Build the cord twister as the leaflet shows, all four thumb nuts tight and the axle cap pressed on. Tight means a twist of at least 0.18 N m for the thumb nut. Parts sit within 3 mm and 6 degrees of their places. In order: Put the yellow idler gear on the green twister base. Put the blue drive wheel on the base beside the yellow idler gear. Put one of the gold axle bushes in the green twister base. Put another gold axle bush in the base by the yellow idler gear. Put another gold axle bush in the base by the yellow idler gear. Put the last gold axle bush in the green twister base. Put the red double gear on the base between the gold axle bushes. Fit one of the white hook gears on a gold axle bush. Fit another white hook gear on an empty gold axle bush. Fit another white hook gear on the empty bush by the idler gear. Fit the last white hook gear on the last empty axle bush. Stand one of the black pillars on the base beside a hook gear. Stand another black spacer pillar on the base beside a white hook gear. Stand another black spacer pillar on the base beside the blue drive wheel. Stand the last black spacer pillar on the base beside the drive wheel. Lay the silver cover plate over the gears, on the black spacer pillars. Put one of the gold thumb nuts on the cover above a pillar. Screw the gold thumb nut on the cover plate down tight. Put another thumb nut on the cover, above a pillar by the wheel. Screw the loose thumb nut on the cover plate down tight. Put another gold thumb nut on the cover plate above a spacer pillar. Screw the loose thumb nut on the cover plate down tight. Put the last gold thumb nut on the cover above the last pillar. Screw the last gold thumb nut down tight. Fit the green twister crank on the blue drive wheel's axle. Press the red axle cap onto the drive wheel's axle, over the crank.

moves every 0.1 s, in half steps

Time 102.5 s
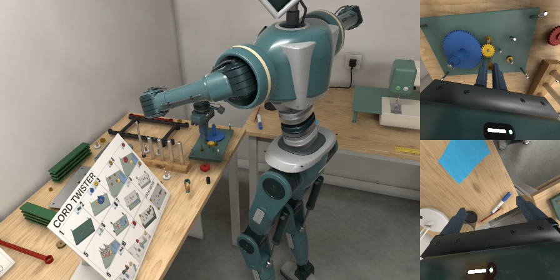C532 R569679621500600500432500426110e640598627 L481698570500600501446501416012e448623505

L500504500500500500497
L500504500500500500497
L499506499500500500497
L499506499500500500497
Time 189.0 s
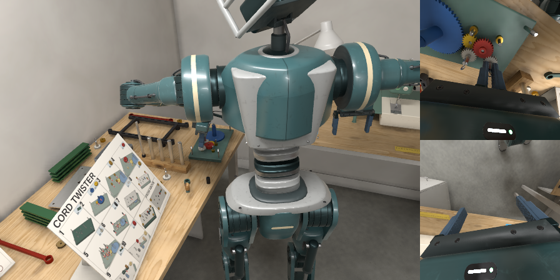C532 R620679530500600500400500497110e674599483 L477701558482598503485501401009e427621519

hold
L499506501500502500500
L501506501500508500500
L500506503
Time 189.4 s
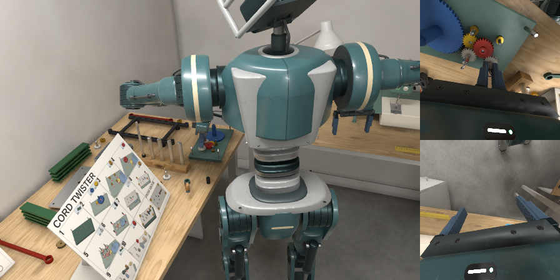C532 R620679530500600500400500497110e674599483 L477701558482598504484501401009e427621519

L499504501500498500500
L500504500500492500500
hold
L500506500500502500500
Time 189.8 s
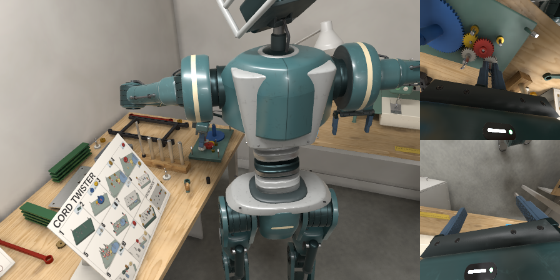C532 R620679531500600500400500497110e674599483 L477701558482598503487501401009e427621519

L499506499500506500500
L499506499500506500500
L499506499500502500500
L497506500500494500500
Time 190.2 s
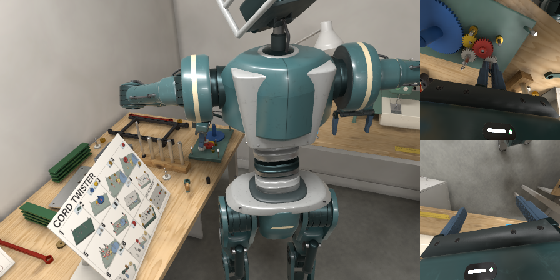C532 R620679531500600500400500497110e674599483 L477701558482598504484501401009e427621519

L496504498
hold
L497506500500504500500
L497506503500506500500
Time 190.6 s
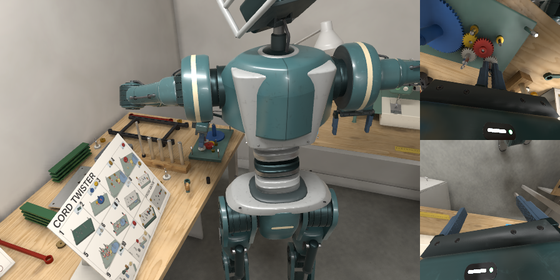C532 R620679530500600500400500497110e674599483 L477701558482598504485501401009e427621518

hold
L497506500500496500500
L499506501500492500500
L498506504500496500500
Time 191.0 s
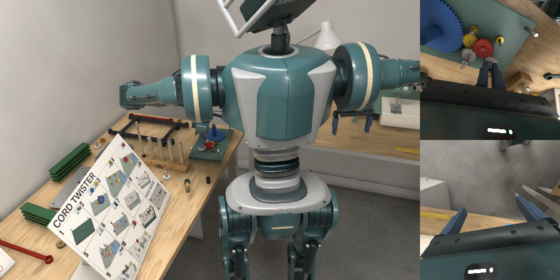C532 R620679530500600500400500497110e674599483 L477701558482598503487501401009e427621518

L500506503500504500500
L501506501500508500500
hold
L500504500500498500500
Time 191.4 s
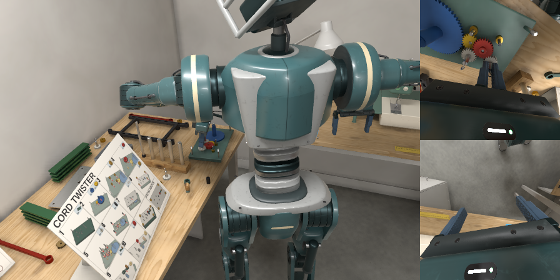C532 R620679530500600500400500497110e674599483 L477701558482598503484500401009e427621519

L501504499500492500500
L501506499
L500506497501502499500
L500506497501508499500
